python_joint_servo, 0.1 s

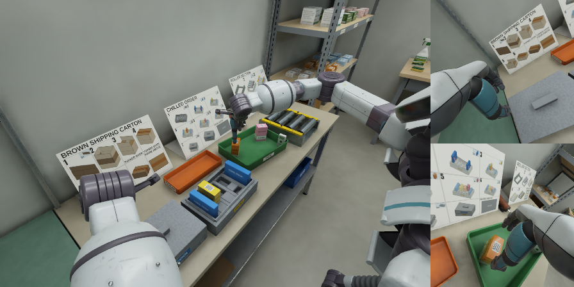R joints 118 41 -96 100 59 -106 120, 779 -232 1001, -1 -1 -100, 44 -90 0, 95, tips 21 0 153, 30 116 155, 6 116 155. L joints 107 79 -67 105 78 -69 23, 709 499 1125, 0 0 -100, -100 5 0, 48, tips 21 -24 153, 30 -92 155, 6 -92 155. Torso joints 448. Base. Camera 271 635 1671, 48 -65 -59, -80 -60 1
right.servo_j([2.058, 0.710, -1.668, 1.746, 1.031, -1.846, 2.088])
right.gripper.move(0.095)
right.move_thumb(0.021, 0.000, 0.153)
right.move_index(0.030, 0.116, 0.155)
right.move_middle(0.006, 0.116, 0.155)
left.servo_j([1.864, 1.385, -1.175, 1.827, 1.356, -1.209, 0.402])
left.gripper.move(0.048)
left.move_thumb(0.021, -0.024, 0.153)
left.move_index(0.030, -0.092, 0.155)
left.move_middle(0.006, -0.092, 0.155)
torso.move(0.448)
base.move(0.000, 0.000, 0.000)

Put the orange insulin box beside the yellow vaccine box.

right.servo_j([2.053, 0.710, -1.670, 1.748, 1.026, -1.842, 2.089])
right.move_thumb(0.022, 0.000, 0.153)
left.move_index(0.029, -0.092, 0.155)
left.move_middle(0.006, -0.092, 0.154)
